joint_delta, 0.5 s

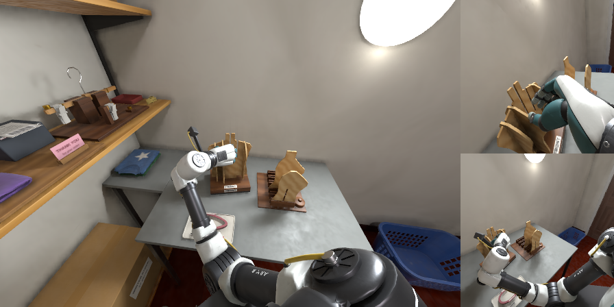R joints 28 -12 97 -74 -83 113, 538 -324 308, 74 -42 -53, -41 -90 15, 16, tips 15 31 125, 21 62 125, 4 62 125, -12 63 122, -27 64 109. Torso joints 361. Base. Head -33 36. Camera 79 -50 696, 66 -44 -61, -54 -84 1

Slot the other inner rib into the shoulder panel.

R496496509496501496501t500500500i500500500m500500500r500499500l500500500 B453518418
